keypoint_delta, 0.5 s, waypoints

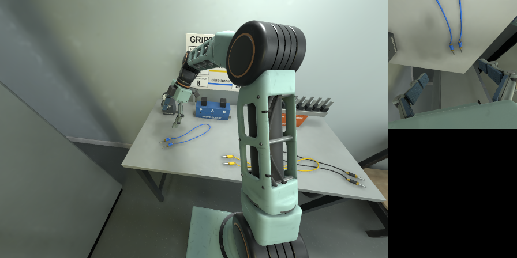R -128 448 483, -43 87 -22, 47 1 -89, 138. Base. Camera 608, 0 74 67, 100 0 0

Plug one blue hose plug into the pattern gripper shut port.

R496546493525501455477500546 B500500500
